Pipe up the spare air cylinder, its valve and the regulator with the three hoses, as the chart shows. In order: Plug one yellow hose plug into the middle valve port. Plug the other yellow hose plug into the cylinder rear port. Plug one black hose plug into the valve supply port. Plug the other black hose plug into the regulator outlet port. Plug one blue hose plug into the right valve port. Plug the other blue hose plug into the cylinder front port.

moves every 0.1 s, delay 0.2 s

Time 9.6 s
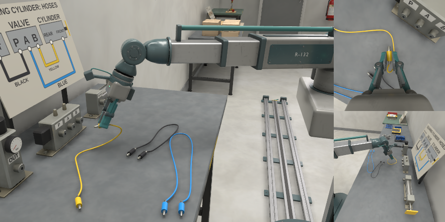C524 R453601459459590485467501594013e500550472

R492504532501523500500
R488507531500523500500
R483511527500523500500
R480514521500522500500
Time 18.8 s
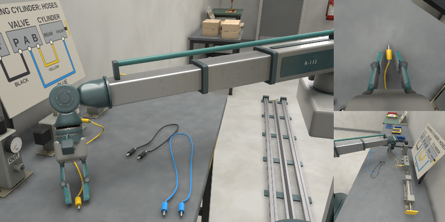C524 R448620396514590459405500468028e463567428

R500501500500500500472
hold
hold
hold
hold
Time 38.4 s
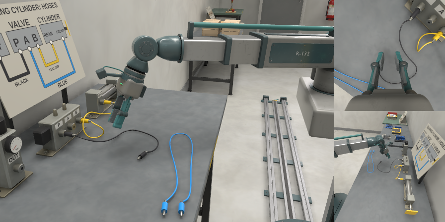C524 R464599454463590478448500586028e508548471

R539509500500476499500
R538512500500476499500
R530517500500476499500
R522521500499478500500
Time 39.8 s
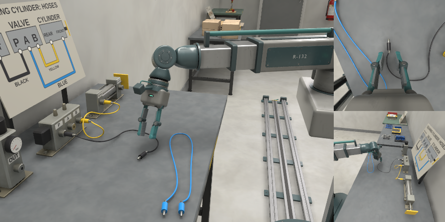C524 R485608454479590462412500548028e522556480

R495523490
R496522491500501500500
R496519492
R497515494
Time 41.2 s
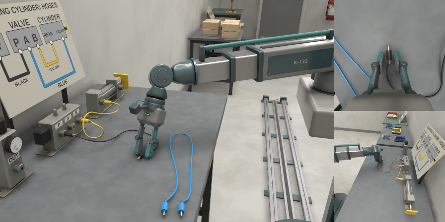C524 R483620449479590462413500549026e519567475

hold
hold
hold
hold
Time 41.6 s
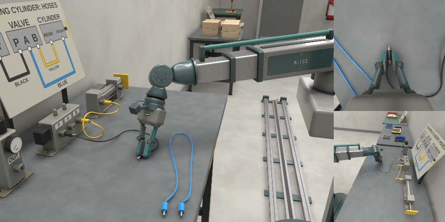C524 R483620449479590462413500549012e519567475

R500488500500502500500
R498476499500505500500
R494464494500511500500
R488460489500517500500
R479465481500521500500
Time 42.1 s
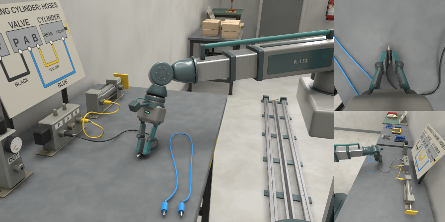C524 R483617449478590463414500551012e520564475

R472472475500522500500
R467483470499522500500
R464490467499522500500
R463495466500522501500
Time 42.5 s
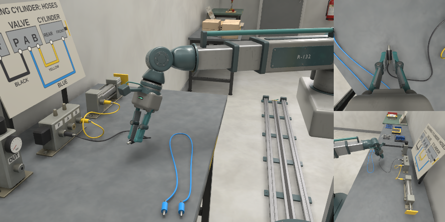C524 R477605443470590469428500569012e518554467

R463497466500522501500
R463497467500522500500
R463497467500522500500
R463498467500522500500
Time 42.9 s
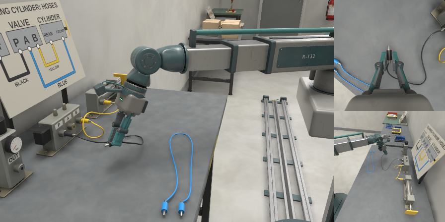C524 R464602432463590478448500586012e509551453

R463498466500522501500
R463498467500522501500
R463498467500522500500
R462501470500522500500
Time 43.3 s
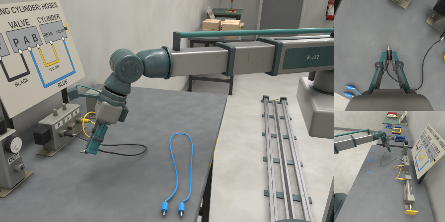C524 R451601420459590489473500596012e497551437

R461504473500522500500
R459511481500522501500
R458515488500521501500
R463518496500518500500
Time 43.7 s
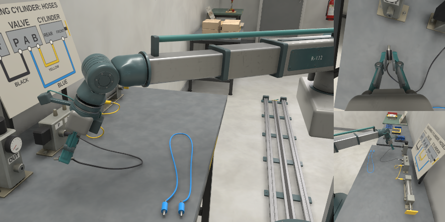C524 R438601409457590500499500600012e485551420

R471517501500514500500
R483512503
hold
hold
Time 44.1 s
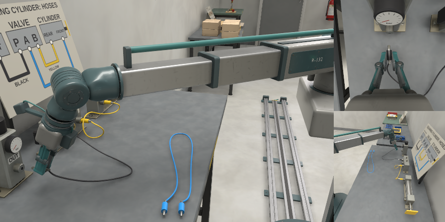C524 R425607406458590510522500598012e471556412

hold
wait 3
R496499501
R491499502
R489500503
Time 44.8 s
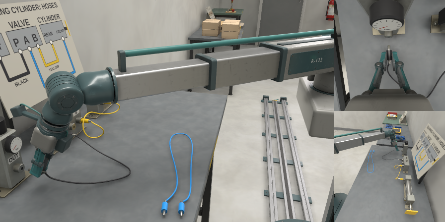C524 R423608407458590511525500597012e469557412

R489500503
R491500503
R491500503
R491500503
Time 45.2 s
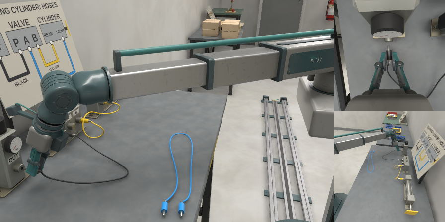C524 R420608408458590511525500597012e466557413

R491500503
R490500503500501501500
R488500503500501502500
R486500503500500503500
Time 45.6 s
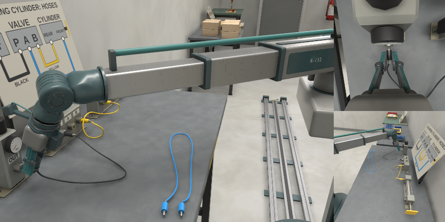C524 R417608408458590511525500597012e463557413

R485500504
R485500504
R488500503501500503500
hold
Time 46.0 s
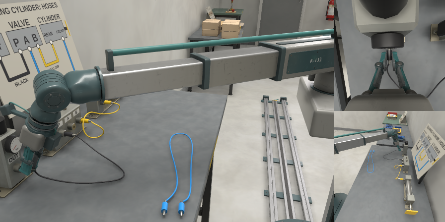C524 R416608409458590511525500597012e461557414

hold
hold
R496499501500500501500
R501499500500500500500
R503500500
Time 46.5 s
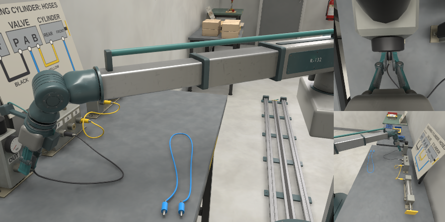C524 R415608409458590511525500597012e461557413

hold
hold
R502499501500501500515
hold
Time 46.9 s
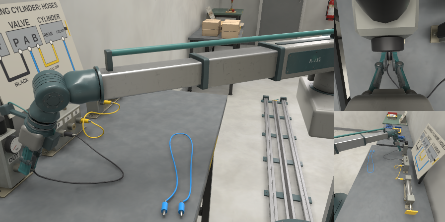C524 R415608409458590511525500597012e462557414

hold
hold
hold
hold
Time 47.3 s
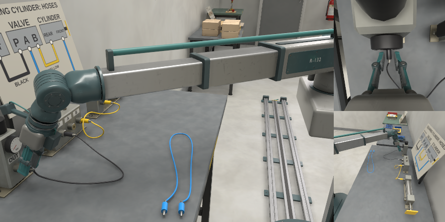C524 R416608409458590511525500597028e462557414

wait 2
R505489498500498500500
R511478497500495500500
R519469495500488500500
R524469495500482500500
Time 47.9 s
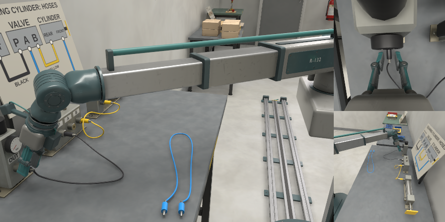C524 R416608409458590511525500597028e462556414

R529473494500478500500
R534480494500477500500
R538489494500477500500
R541496494500477499500
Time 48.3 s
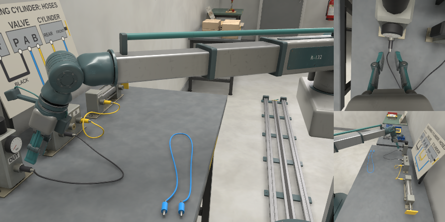C524 R422598407457590504510500599027e471547416

R542502494500477499500
R542505494500477500500
R542506494500477500500
R543506495500476500500
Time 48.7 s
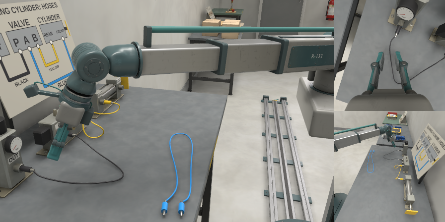C524 R435594405458590493482500598027e484545421

R543506495500476499500
R543506495500476499500
R542506494500477499500
R542505494500477500500
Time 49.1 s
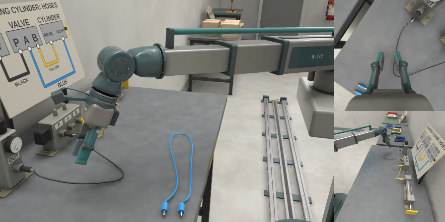C524 R450596403461590481455500589028e496547426

R543505495500477500500
R543505495500477500500
R543506495500477499500
R542506495500477499500
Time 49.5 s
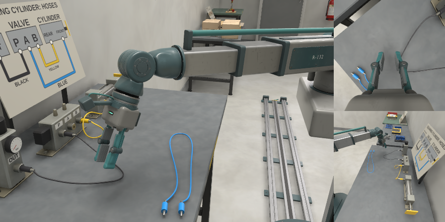C524 R465598402468590471432499573027e507548430

R542506495500476499500
R542506496500476500500
R543507496500476500500
R541510496500477500500
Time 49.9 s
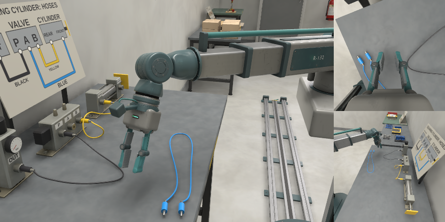C524 R482601400479591463413500549028e516550433

R533515496500477499500
R523520497500478499500
R512516498500484499500
hold
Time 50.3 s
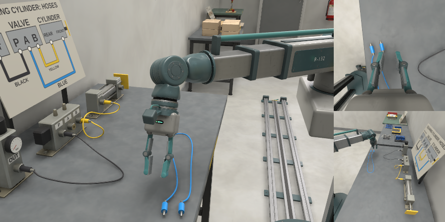C524 R496604399490591459402499522027e524553434

hold
R500500500500500500500
hold
hold
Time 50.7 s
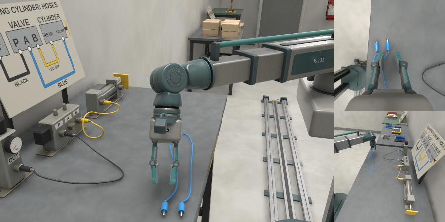C524 R499608398497591458400500508027e523556434

hold
R501507496500499500500
R501514493500498500500
R501521489
R501522488500498500500
R501522489500498500500
R500519491
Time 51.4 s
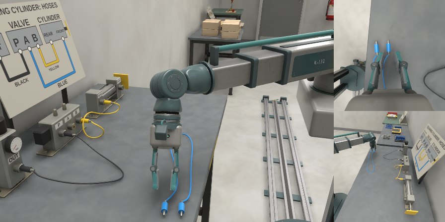C524 R500612396497591458400500507027e523559432

R500515493
R500512494
hold
hold
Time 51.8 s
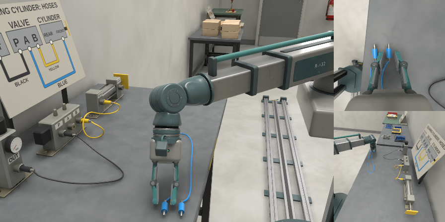C524 R500619393498591458400500505028e522565429

hold
R500500500500500500490
R500500500500500500490
R500500500500500500490
R500501500500500500476
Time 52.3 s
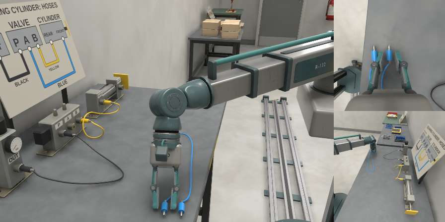C524 R500620392498591458400500505028e522567428

hold
hold
hold
hold
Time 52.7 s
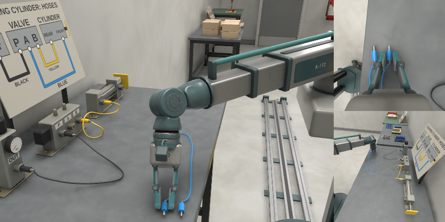C524 R500620392498591458400500505017e522567428

hold
hold
hold
hold
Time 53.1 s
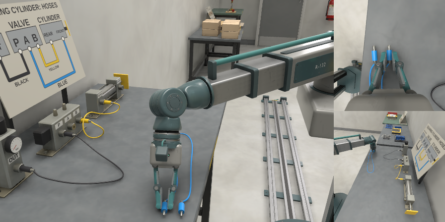C524 R500620392498591458400500505013e522567428

R500488500500502500500
R499475501500506500500
R495464506500512500500
R491462513500517500500
R484466522500521500500
